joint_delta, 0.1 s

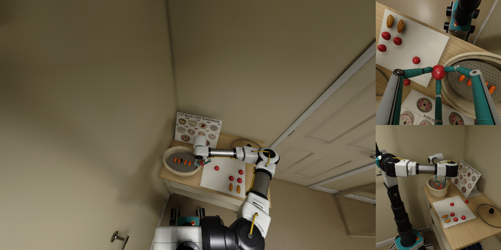R joints 82 38 -97 122 80 -91 15, 461 -117 180, -4 -13 -99, 36 93 -13, 34, tips 0 -23 198, 20 12 199, -20 12 199. Torso joints 537. Base. Camera 50 -9 1195, 61 0 -79, 0 -100 0

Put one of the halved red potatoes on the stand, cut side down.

R489395485407504486516485t500508498i488493496m511493497 B500500500
